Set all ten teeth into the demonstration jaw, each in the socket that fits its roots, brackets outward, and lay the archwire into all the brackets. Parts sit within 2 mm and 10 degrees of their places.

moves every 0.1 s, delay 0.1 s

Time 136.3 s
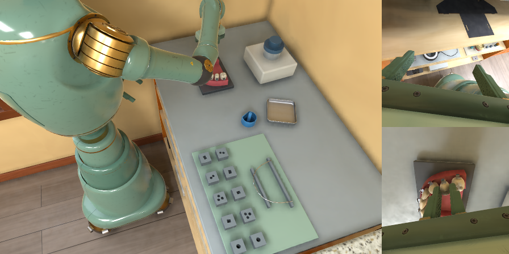C555 R518705486497600503584501554016e504656413 L438745466575564483484493402110e333681465

R500499499500500500506
R500500500
hold
hold
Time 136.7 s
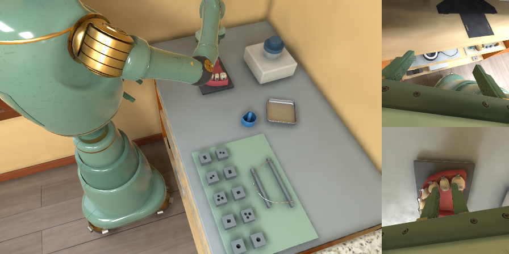C555 R519705486497600503584501554022e504656413 L438745466575564483484493402110e333681465

hold
R500494499
R500489497
R502487488500501499503
R504489478500502498500
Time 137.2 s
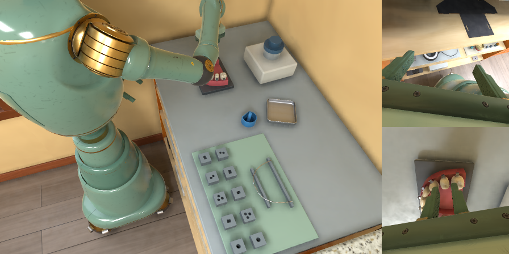C555 R519702485497600503584501554022e506656411 L438745466575564483484493402110e333681465

R506493467501502497495
R507496458501502497493
R508498453501503497500
R509499451501503497500e507502450
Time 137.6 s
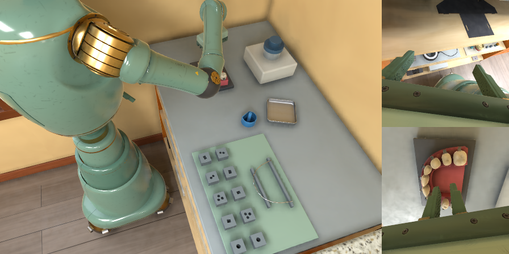C555 R522699470502600505586495551018e511657393 L438745466575564483484493402110e333681465

R510500449500503496500
R511500448500503496497
R511499448501503496507
R511499449501503496500
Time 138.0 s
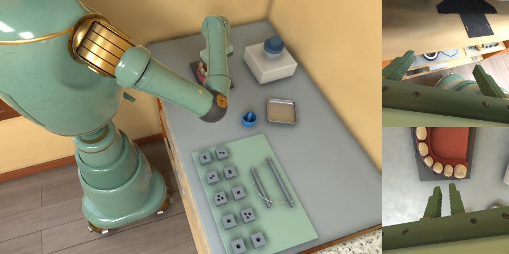C555 R527698448509599507588489547015e513655369 L438744466575564483484493402110e333681465

R511499450501503496500e497483449
R511499451500503497497
R511500451500503497507
R511501451501503496500
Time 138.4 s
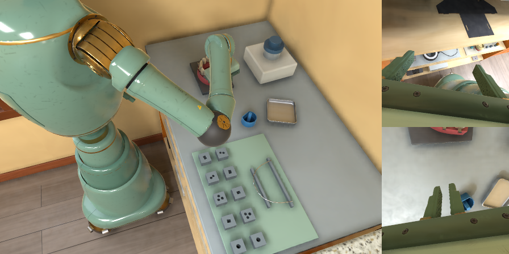C555 R532698427515599508589483543012e512644347 L438744466575564483484493402110e333681465

R509500453501502496500
R508498456501502496500
R507498462501502497500
R505499469501501498500e517409512
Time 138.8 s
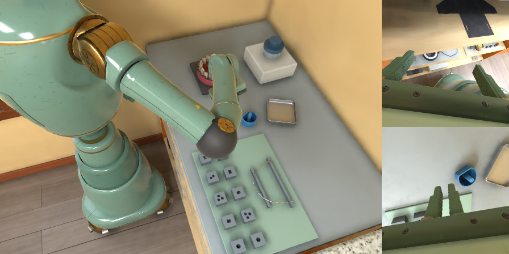C555 R536698406522597509589477539012e514614335 L438744466575564483484493402110e333681465

R505499472501501498500
R507498467501502498500
R508498457502503497500
R509498450502503496500
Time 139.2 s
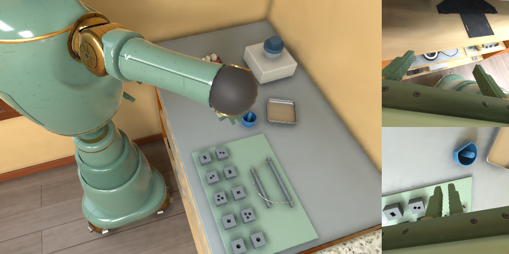C555 R539697393526596510589472537012e516589341 L438745466575564483484493402110e333681465

R509500449502503497500
R509502449501503497500
R509503450501503496500
R509503449502503496500
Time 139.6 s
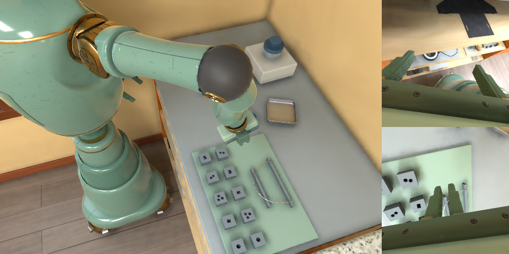C555 R544697370531594512589467532012e510582335 L438745466575564483484493402110e333681465

R508503448502503496500
R506506452501503496500
R506514459501502497500
R506520469501501498500
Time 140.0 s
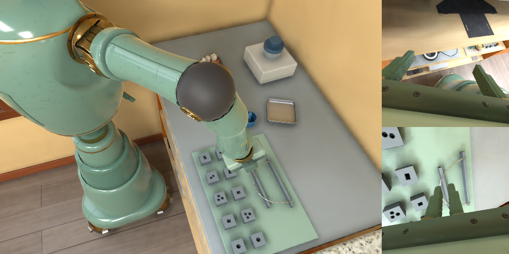C555 R547700349537592513588460527012e502586325 L438744466575564483484493402110e333681465

R504522482500501498500
R502520492
R500514498
R500508500
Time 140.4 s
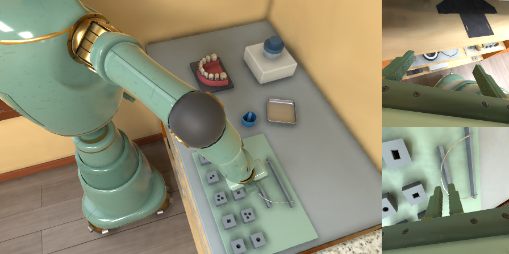C555 R549709343539591514587459526012e501595322 L438744466575564483484493402110e333681465

R500504500
hold
hold
R500502501
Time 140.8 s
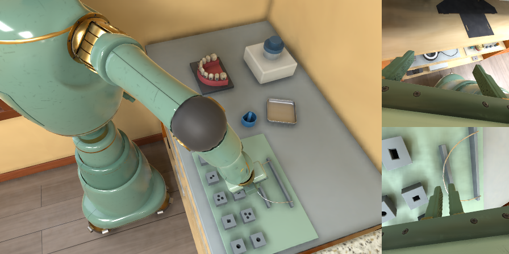C555 R549710343539591514587458525012e502596322 L438744466575564483484493402110e333681465

R501505501
R502507501
R503507502
R503507502
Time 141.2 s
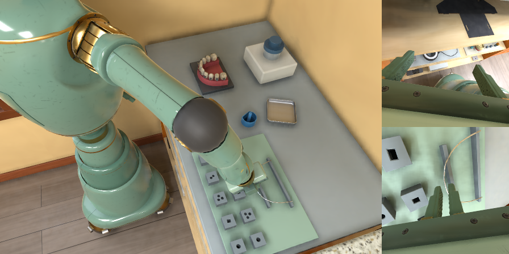C555 R550713343539591514587458526012e503598323 L438744466575564483484493402110e333681465

R503507501
R502505501
R501503500
hold
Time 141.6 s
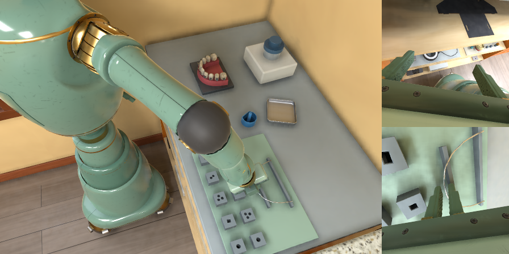C555 R551716344539591514587459525012e504601323 L438744466575564483484493402110e333681465

hold
hold
R501500500
hold
hold
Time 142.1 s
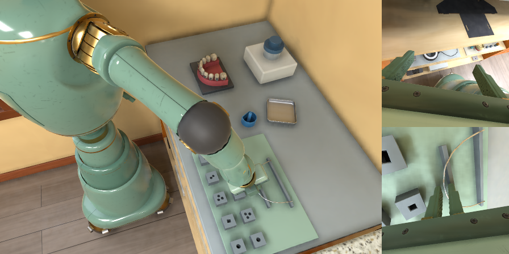C555 R551716343539591514587459526012e504601324 L438744466575564483484493402110e333681465

R500500500500500500496
hold
hold
R500500500500500500493
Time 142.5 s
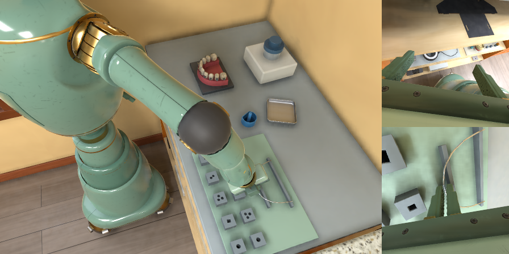C555 R551716343539591513587459525007e504601324 L438744466575564483484493402110e333681465

hold
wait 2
R500497500
R500495500
R499493500
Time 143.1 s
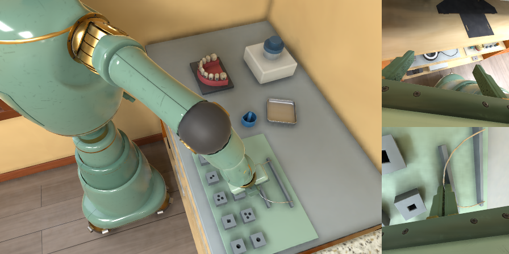C555 R552715343539591514587459526002e504600324 L438744466575564483484493402110e333681465

R499491501
R500489500
R500488500
R500489500
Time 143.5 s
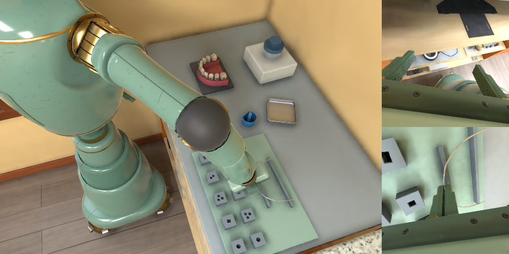C555 R552711343539591513587459525002e503596323 L438744466575564483484493402110e333681465

R500492501
R500495501
hold
hold
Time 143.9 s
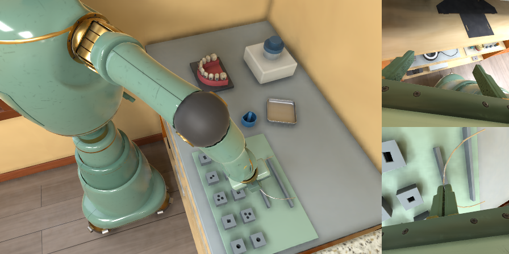C555 R551708344539591513587459526002e503594323 L438744466575564483484493402110e333681465

R500500500
R500499500
R500496500
R500492499
R500487500
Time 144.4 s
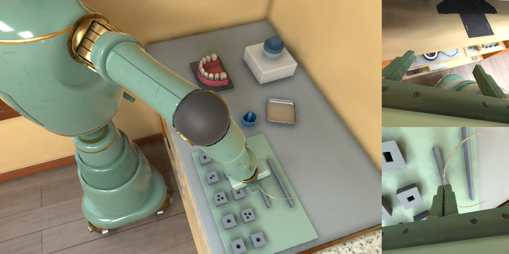C555 R552707343539591513587459525002e502592324 L438744466575564483484493402110e333681465

R499483501
R498479505
R496478511500500501500
R493480519
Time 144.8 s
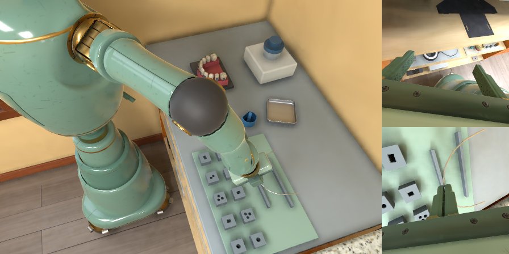C555 R551698346539591513588459525002e502584326 L438744466575564483484493402110e333681465

R491484528500500502500
R489489537500500502500
R487493543499500503500
R486497544499500503500
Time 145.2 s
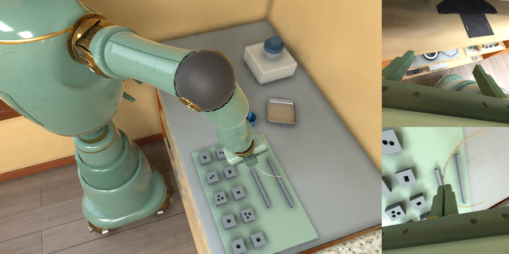C555 R546693361536592512589462526001e506578333 L438745466575564483484493402110e333681465

R486500543500500503500
R486499543500500502500
R486498543500499502500
R486498544500499503500
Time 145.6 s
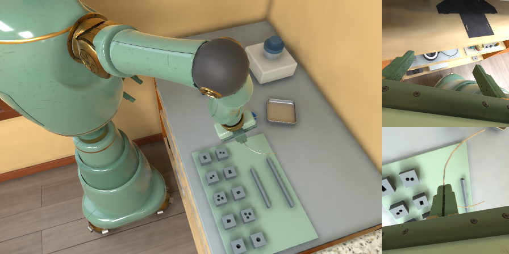C555 R539693379533594512590465526001e511580339 L438744466575564483484493402110e333681465

R485499545500500503500
R485499545500500503500
R487499542500500502500e510536501
R489499535500500502500
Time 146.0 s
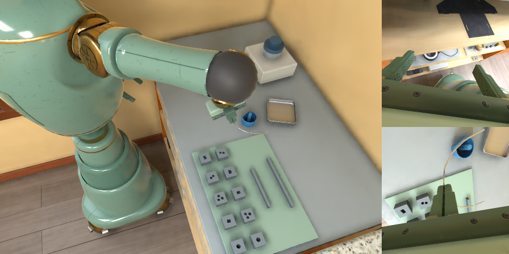C555 R533693398529595511591470527001e517592340 L438744466575564483484493402110e333681465

R492500527
R494500522500500501500e487575479
R494500522e477598482
R491501531500500501500
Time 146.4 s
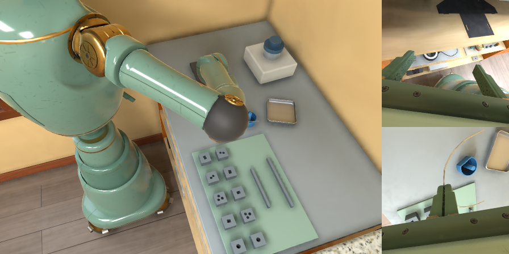C555 R529693409526596510592472526001e512622334 L438744466575564483484493402110e333681465

R487502542500500502500
R487500549500500502500
R486500547499499502500
R486500545499499502500
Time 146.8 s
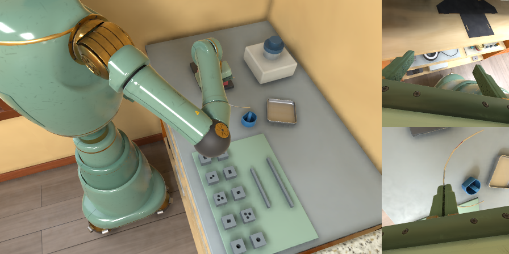C555 R523693428523597509593476527001e511649351 L438745466575564483484493402110e333682465

R485500543500500502500
R485500543500500502500
R485500542499500502500e497515547
R486501541499500502500
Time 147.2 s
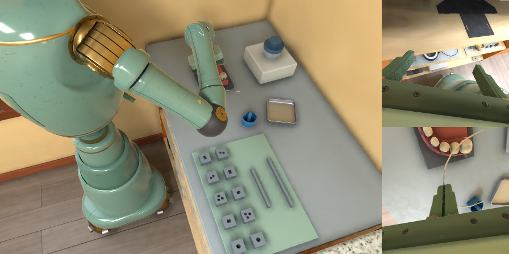C555 R517694447519598508594479528001e511658372 L438745466575564483484493402110e333681465

R487501539500500502500
R489502535500500502500
R491503531500500502500
R492504527
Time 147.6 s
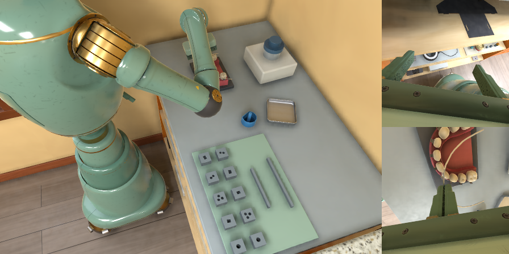C555 R512695462516598507595483528001e509660389 L438745466575564483484493402110e333681465

R493506521501500501500
R495509512
R497511505e491508504
R499510501
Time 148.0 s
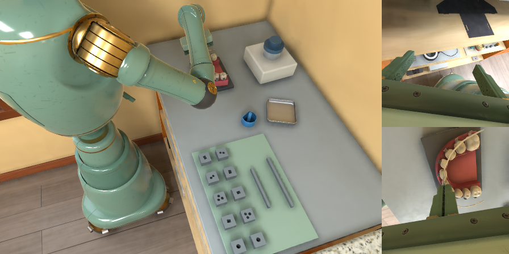C555 R510699469515599507595483528001e505663395 L438744466575564483484493402110e333681465

R499506500
R500502500500500500500
hold
hold
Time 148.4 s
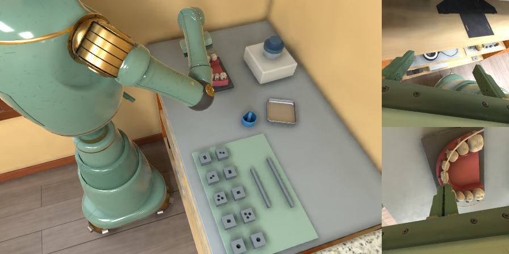C555 R510700469515599507595484528001e504664394 L438745466575564483484493402110e333681465

R500500499
R499501499
R499502500
R498503500
R498504500
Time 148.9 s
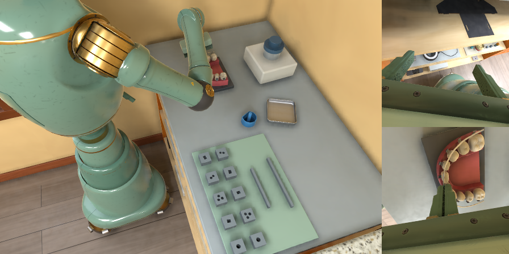C555 R509701469515599507595484528001e504664394 L438745466575564483484493402110e333681465

R499504500
R499504500
R499504500
R500503500
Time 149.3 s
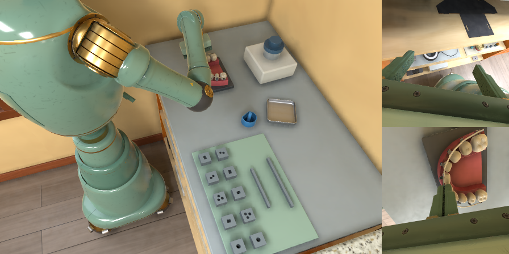C555 R509703469515599507595484528001e503665394 L438745466575564483484493402110e333681465

R500503500
hold
R500502499
hold
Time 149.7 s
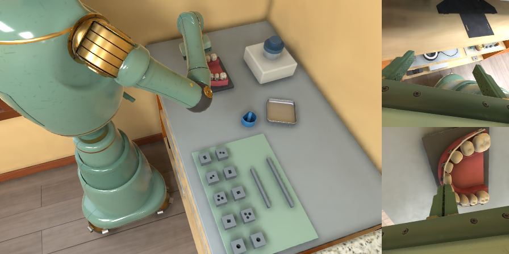C555 R509704469515599507595484528001e503665394 L438745466575564483484493402110e333681465

hold
hold
R500500500500500500514
R500500500500500500512
hold
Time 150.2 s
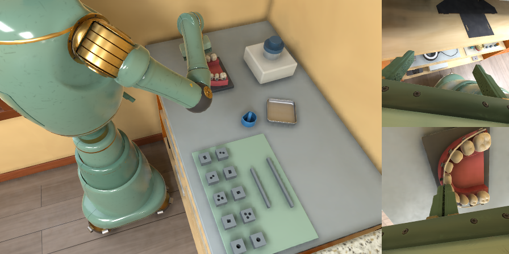C555 R509705469515599507595484528013e503665394 L438744466575564483484493402110e333681465

hold
hold
hold
R499494500500500500513
R498489500500501500525
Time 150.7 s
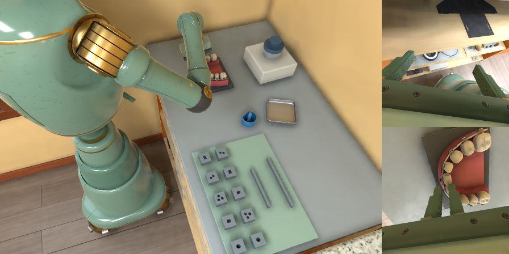C555 R509704469515599507595484528027e503665394 L438745466575564483484493402110e333681465

R498488499500504500500
R498489499500508501516
R498489499501512502500
R497488499501515502517
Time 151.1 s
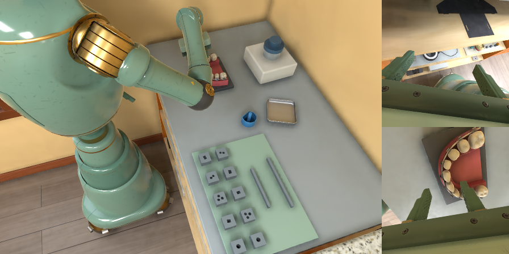C555 R508699468514599506597485517054e505663395 L438745466575564483484493402110e333681465

R497488499501517502500
R497489499501518502506e504495506
R497490500500518502500
R496492500500518502507
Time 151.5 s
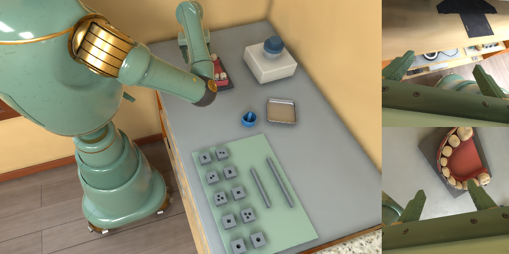C555 R507694468513599504599488490078e507660397 L438745466575564483484493402110e333681465

R497493500501518502500
R497494499501519502507
R497494499501519502500
R496494499501518503507
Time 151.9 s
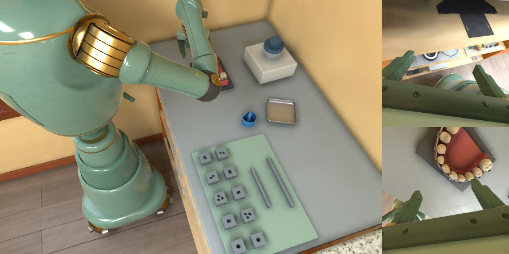C555 R506691467511599502592490462092e510656398 L438745466575564483484493402110e333681465

R496493499501518503500e504494501
R496493499501518502503
R496493500501518502500
R497494500501519502500
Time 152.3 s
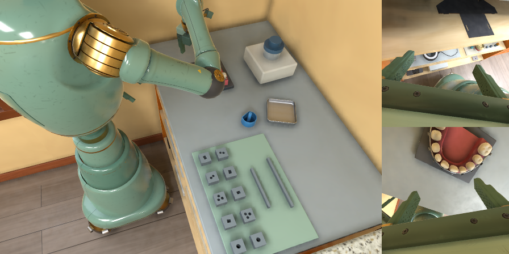C555 R504689466508600501579494439102e512653399 L438745466575564483484493402110e333681465

R497495499501519502500
R496495499501518502505
R495495499501518502500e503496499
R495495499501518502500
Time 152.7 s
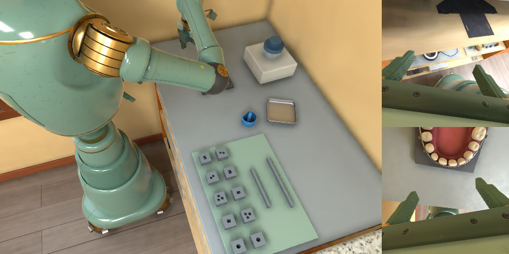C555 R502687465505600500558497419107e515650399 L438744466575564483484493402110e333681465

R496495499501517502500
R497495499501516502503
R497496500501513502500
R498497500501511502500
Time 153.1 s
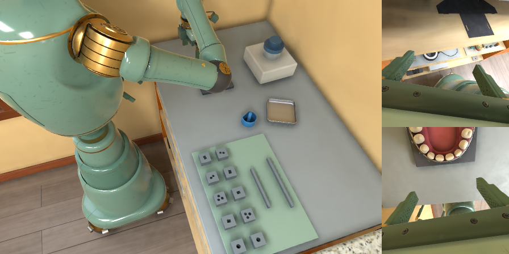C555 R500685465503600501537500407110e516648398 L438745466575564483484493402110e333681465

R498498500501508501500
R498498500500505500500
R499499500500503500500
hold
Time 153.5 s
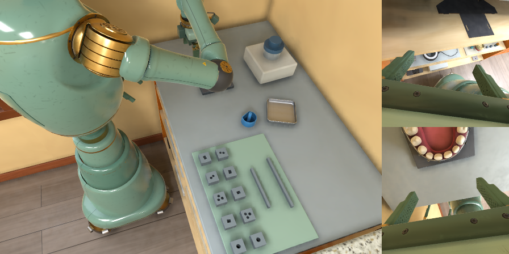C555 R500684465502600501529501404110e517647398 L438744466575564483484493402110e333681465

hold
hold
hold
hold
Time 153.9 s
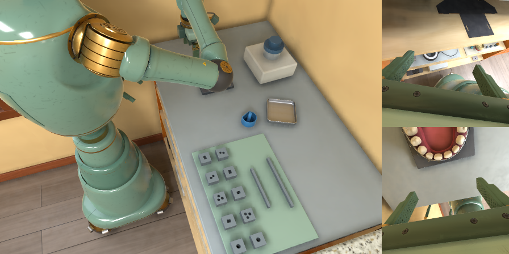C555 R500684465502600501528501404110e517647398 L438745466575564483484493402110e333681465

hold
hold
hold
hold
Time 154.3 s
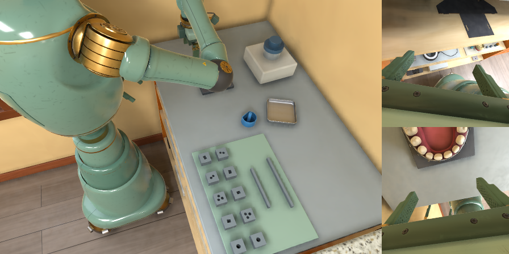C555 R500684465502600501528501404110e517647398 L438745466575564483484493402110e333681465

done
